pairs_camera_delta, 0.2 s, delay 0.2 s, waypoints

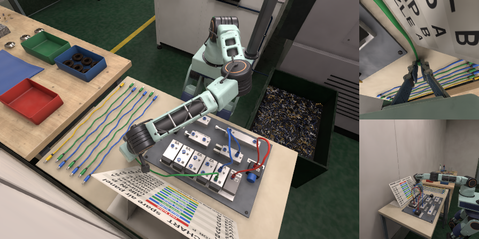R -195 136 827, -30 29 91, -73 55 -42, 11. Base. Camera 1651, 4 -57 -82

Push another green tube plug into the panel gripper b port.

position x=+7 y=-23 z=-32 rotation rx=+0.0 ry=-0.1 rz=+0.0 grip=-11 | base forward=+0 left=+0 turn_left=+0.0
